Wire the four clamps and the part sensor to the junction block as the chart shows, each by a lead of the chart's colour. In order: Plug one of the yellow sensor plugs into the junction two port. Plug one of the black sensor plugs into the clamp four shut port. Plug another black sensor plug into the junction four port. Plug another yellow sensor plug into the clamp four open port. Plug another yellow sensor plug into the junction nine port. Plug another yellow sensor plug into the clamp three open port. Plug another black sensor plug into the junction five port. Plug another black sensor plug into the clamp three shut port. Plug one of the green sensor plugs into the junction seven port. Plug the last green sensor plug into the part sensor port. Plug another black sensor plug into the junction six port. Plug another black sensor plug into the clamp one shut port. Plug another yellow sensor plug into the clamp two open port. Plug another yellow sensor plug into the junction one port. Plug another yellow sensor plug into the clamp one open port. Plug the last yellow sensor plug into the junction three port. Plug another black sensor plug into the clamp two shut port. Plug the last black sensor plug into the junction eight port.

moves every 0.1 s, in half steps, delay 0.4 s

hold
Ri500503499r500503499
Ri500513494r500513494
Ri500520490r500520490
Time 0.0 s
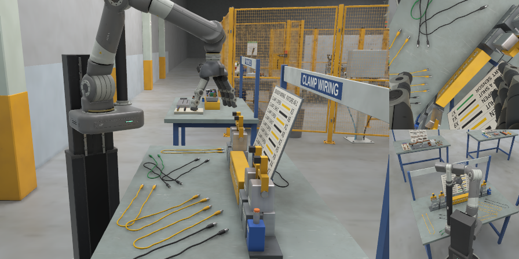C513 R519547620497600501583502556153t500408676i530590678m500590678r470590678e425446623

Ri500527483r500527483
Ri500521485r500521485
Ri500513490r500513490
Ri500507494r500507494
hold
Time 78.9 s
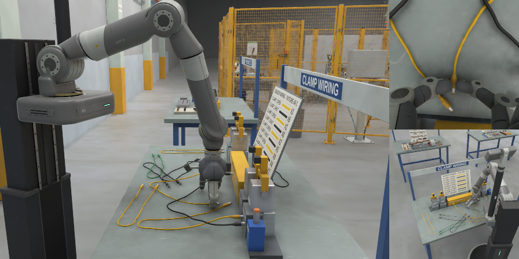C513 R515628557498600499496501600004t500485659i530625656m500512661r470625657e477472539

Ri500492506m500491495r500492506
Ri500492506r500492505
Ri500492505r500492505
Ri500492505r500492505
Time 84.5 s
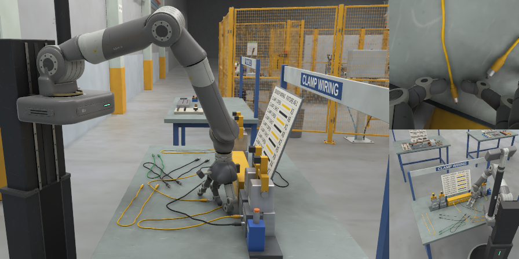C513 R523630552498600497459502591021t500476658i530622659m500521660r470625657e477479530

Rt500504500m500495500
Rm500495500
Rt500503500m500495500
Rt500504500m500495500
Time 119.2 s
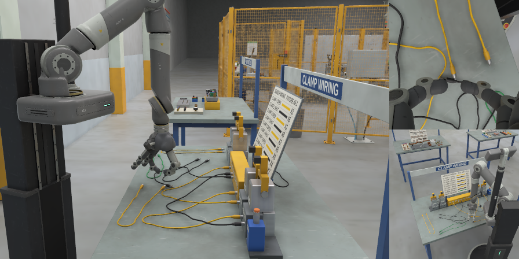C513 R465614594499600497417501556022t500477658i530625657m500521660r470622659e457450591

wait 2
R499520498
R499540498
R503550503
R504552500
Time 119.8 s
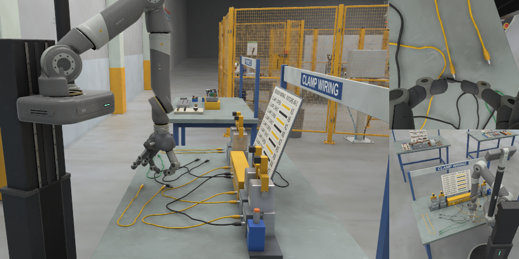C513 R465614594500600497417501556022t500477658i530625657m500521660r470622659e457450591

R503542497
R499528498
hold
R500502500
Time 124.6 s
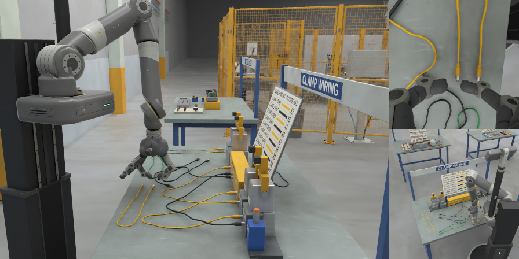C513 R458618596501600497402502522021t500477658i530624657m500521660r470622660e444457616

R511492506500572500500
R511494506500572500500
R511496506501572502500r500503497
R513496505501572502500
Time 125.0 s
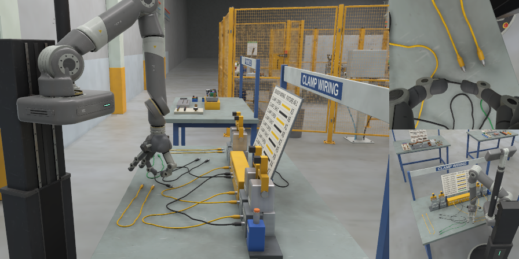C513 R462616598499600497425501566021t500477658i530624657m500521660r470621661e452452602

R514494503500572500500r500503497
R512494503500572500500r500503497
R512496508502570499500r500506494
R515498504502568499500
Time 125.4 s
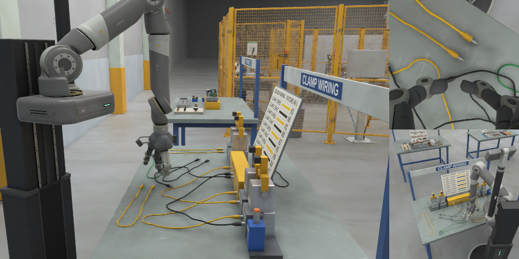C513 R466615599498600498473502596021t500477658i530624657m500521660r470619662e458451590

R515498504500564500500
R513500505500550500500
R511502504500532500500
R505500502500516500500
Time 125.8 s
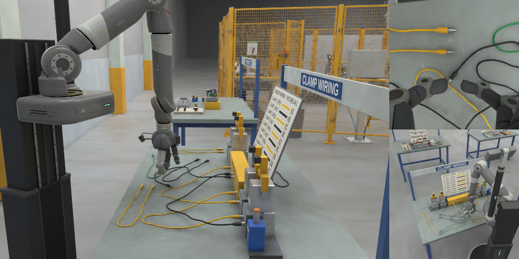C513 R470614600497600499528501596021t500477658i530624657m500521660r470618663e459450588

hold
hold
hold
R493524503500504500500
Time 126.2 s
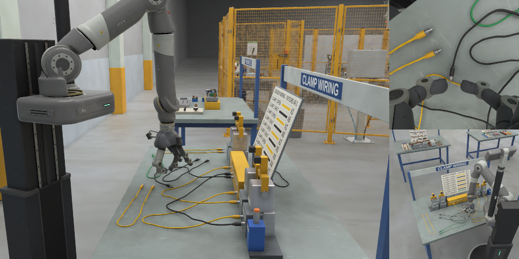C513 R473614601497600500558502581021t500477658i530624657m500521660r470619662e459451588

R487548506500508500500
R489558505500508500500
R493554503500508500500
R496544500
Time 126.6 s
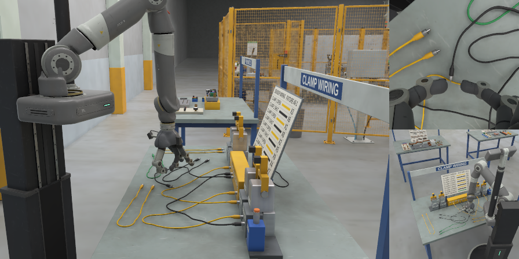C513 R473614601497600500559501581021t500477658i530624657m500521660r470619662e460452590

R497532499
R498518501
hold
Rr500506494
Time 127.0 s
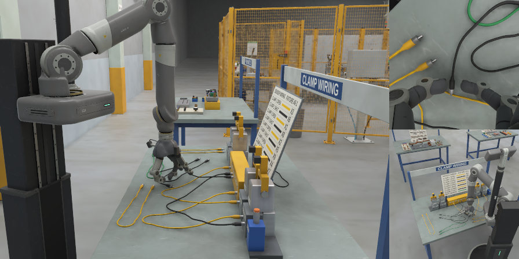C513 R471627602496600500564502577021t500477658i530624657m500521660r470619662e462463598

Rt500504500m500496500
Rt500505500m500495500r500506495
Rm500495500
Rt500504500m500495500r500504496
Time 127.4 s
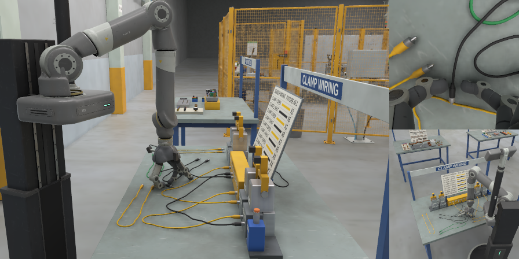C513 R471630602497600501564501577021t500477658i530624657m500521660r470619662e462465600

Rt500503500m500495500
Rt500503500m500495500
Rt500504500m500495500
Rt500504500m500495500
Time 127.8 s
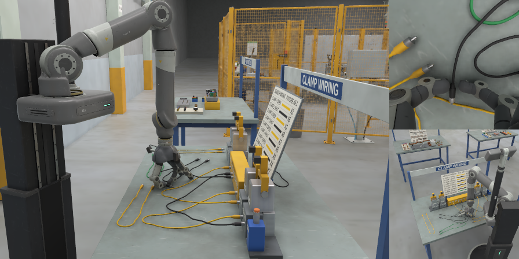C513 R471630602497600501564501577012t500481658i530625657m500516660r470624658e463465600

Rt500504500m500495500
Rt500501499i500499501m500497499
Rt500503497i500495504m500494496r500502499
Rt500506497i500493506m500491495r500497502
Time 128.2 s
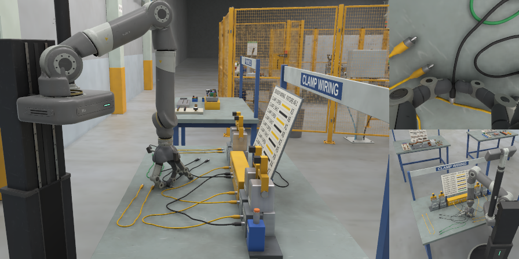C513 R471630602497600500564502577003t500485658i530625657m500510660r470620661e463465600

Rt500504498i500493506m500493497r500494505
R498500496500500500500i500492506m500494497r500492506
Ri500492506
Ri500492506r500497502
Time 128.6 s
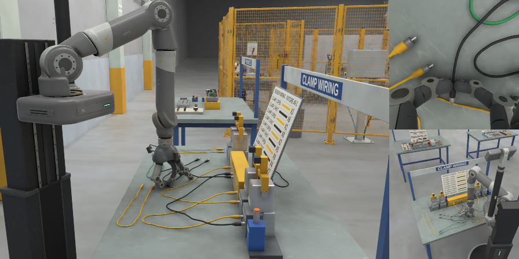C513 R471630602497600501564501577000t500486658i530624658m500509660r470621661e463465600

Ri500493505r500496503
R496502500499500503500
R483492507511500506500t500504498i500492506m500494497r500495503
R470480515526498509500
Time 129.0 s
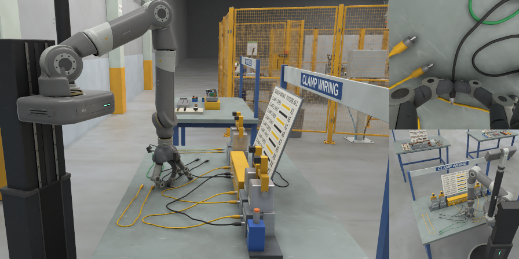C513 R471629602498600502564500577000t500486658i530620661m500508660r470615665e462465600

R462476527525498507500t500505498i500492505m500493496r500494504
R454474535518498505500t500505497i500492505m500492495r500492505
R464460529511498504500i500492505r500492505
R488442507i500493504r500494503
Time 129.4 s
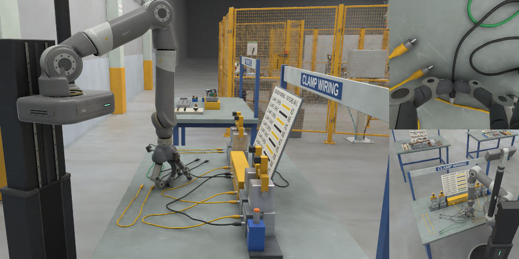C513 R469628603496600508564496577000t500486658i530614665m500508660r470611668e466463592

R513434479i500492504r500495502
R529434461500496500500i500492504r500496502
R534444457500492500500i500494503r500495502
R536452456500492500500
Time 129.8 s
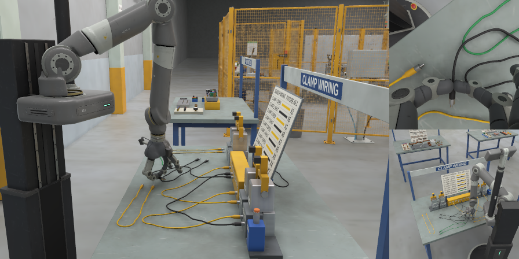C513 R461620609493598519563489577000t500487658i530605671m500508660r470603673e464455585

R536456456500490500500
R538454451499488498500e486480386
R539452444499486498500e474478396
R541450439500482500500e468480405
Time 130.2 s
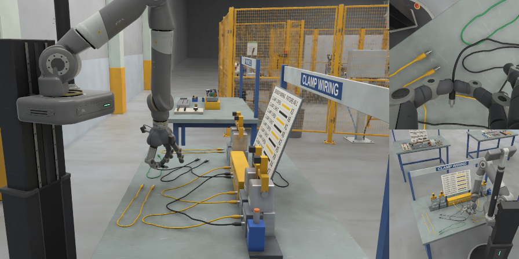C513 R467607601493598519560489579000t500487658i530596675m500508660r470597675e462445562

R545454428502478499500e464484411
R550460415501476497500e464492407
R551472406500474496500
R552486399500472496500
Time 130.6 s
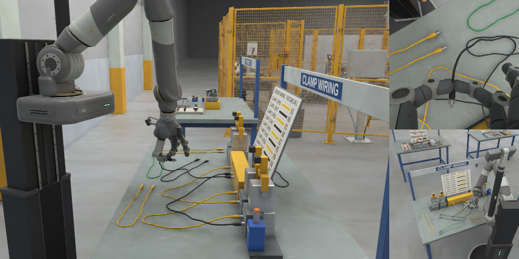C513 R475596590493598518552489585000t500487658i530595676m500508660r470595676e456440539

R550500400499474498500
R551510402499474498500
R553522405500474496500
R552534410500476496500
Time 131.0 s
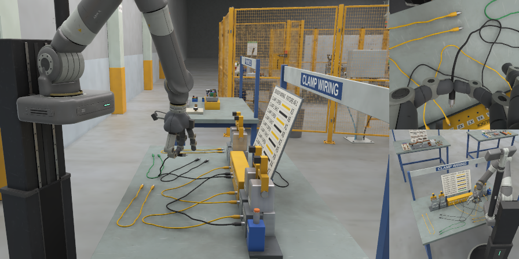C513 R485588571492598517534487593000t500487658i530595676m500508660r470595676e448440519

R552546414500478496500
R555556421500478496500
R557566431498480496500
R558572442498486496500
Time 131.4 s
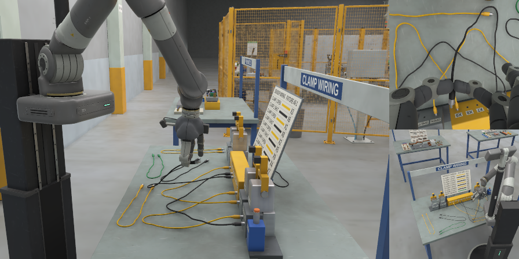C513 R496591549491598516514486598000t500487658i530595676m500508660r470595676e448450504

R562572456499492498500
R558566468499496498500
R549550483
R536530493
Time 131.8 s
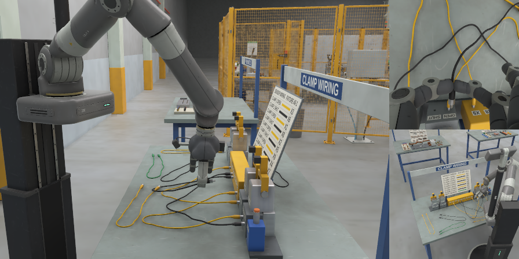C513 R508604532491598515498485599000t500487658i530595676m500508660r470595676e453467496

R517512499
hold
R500500500
R500500500499500498500
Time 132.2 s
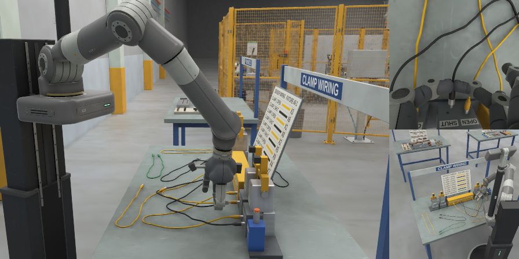C513 R520617526490598515495484599000t500487658i530595676m500508660r470595676e460481495

hold
hold
hold
hold
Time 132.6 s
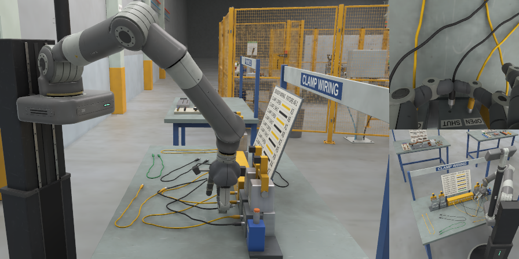C513 R521618526491599514495485599000t500487658i530595676m500508660r470595676e460481496

hold
hold
hold
hold
R502500499t500508496i500502499m500488493r500502499
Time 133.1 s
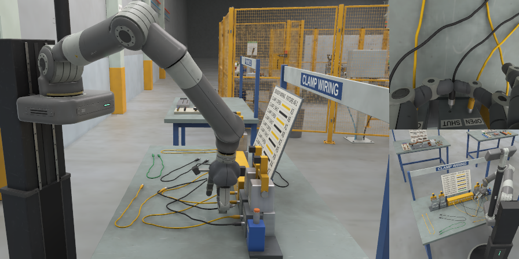C513 R521618526492599514495485599000t500487658i530595676m500508660r470595676e460481496

R506502499t500512493i500503499m500482488r500503499
R509504500500498500500t500513492i500501500m500480487r500501500
R512506502i500499501r500499501
R512506502i500497501
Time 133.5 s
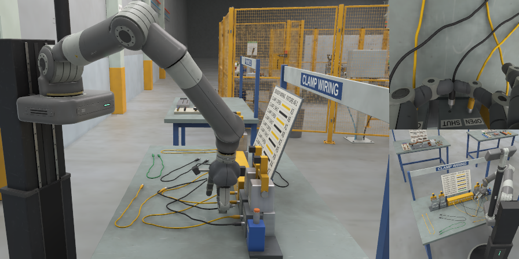C513 R521618526492599514495485599000t500487658i530596676m500508660r470596676e460481496

R509504500m500479486r500498501
R508502499t500513492
R508502499
R506502499
